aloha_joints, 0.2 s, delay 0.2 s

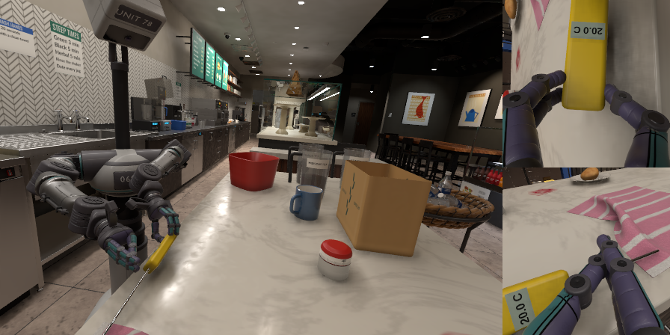R joints 99 10 61 36 14 2 13, 632 -87 928, 93 34 -14, 34 -94 0, 0, tips 0 16 94, 8 14 104, -8 13 104. L joints 112 -12 50 44 80 47 -85, 560 -16 910, 86 4 -51, -47 -36 -81, 26, tips 0 17 94, 8 -20 97, -8 -20 97. Torso joints 169. Camera 1007 -164 1176, -76 61 -22, 61 79 8
[1.956, -0.206, 0.880, 0.770, 1.393, 0.814, -1.492, 0.31, 0.000, 0.017, 0.094, 0.008, -0.020, 0.097, -0.008, -0.020, 0.097, 1.721, 0.179, 1.068, 0.631, 0.245, 0.029, 0.233, 0.00, 0.000, 0.016, 0.094, 0.008, 0.014, 0.104, -0.008, 0.013, 0.104, 0.169]

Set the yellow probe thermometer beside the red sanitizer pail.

[1.908, -0.244, 0.935, 0.622, 1.485, 0.846, -1.718, 0.13, 0.000, -0.010, 0.079, 0.008, 0.008, 0.084, -0.008, 0.005, 0.086, 1.662, 0.144, 1.121, 0.543, 0.215, -0.002, 0.207, 0.00, 0.000, 0.022, 0.089, 0.008, 0.008, 0.103, -0.008, 0.009, 0.103, 0.169]
